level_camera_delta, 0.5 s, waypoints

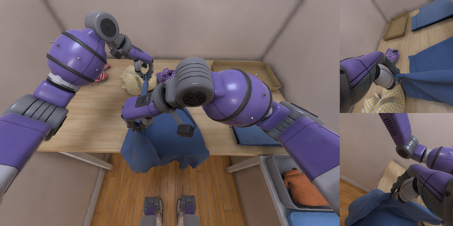R -94 332 163, -17 99 1, -98 -17 8, 0, tips 14 39 124, 23 51 125, 5 54 125, -10 43 55. L -109 357 415, -9 99 -6, -84 -10 -53, 0, tips 17 -44 122, 24 -57 126, 6 -53 124, -10 -43 56. Base. Head 0 57. Camera 1314, 0 84 54, 100 0 0

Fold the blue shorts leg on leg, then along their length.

R503501500t503522491i497489496m501489494r500500500 L502500500t500485493i497512495m499507496r500501501 B500500500 E500500
